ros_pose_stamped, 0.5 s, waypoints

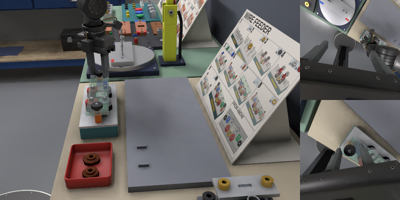R 405 -158 97, 1 1 -100, 55 -84 0, 45. L 457 -10 447, 0 0 -100, 0 -100 0, 110. Camera 196 -1110 504, 33 82 -47, 93 -38 -2
right_pose: {position: {x: 0.4055, y: -0.1577, z: 0.0973}, orientation: {x: -0.959, y: -0.284, z: -0.006, w: 0.001}}
right_gripper: {position: 0.0448}
left_pose: {position: {x: 0.4571, y: -0.0100, z: 0.4470}, orientation: {x: -1.000, y: 0.000, z: 0.000, w: 0.000}}
left_gripper: {position: 0.1100}

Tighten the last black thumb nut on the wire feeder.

right_pose: {position: {x: 0.4054, y: -0.1576, z: 0.0971}, orientation: {x: -0.959, y: -0.284, z: -0.006, w: 0.001}}
right_gripper: {position: 0.0358}
left_pose: {position: {x: 0.4572, y: -0.0098, z: 0.4470}, orientation: {x: -1.000, y: 0.000, z: 0.000, w: 0.000}}
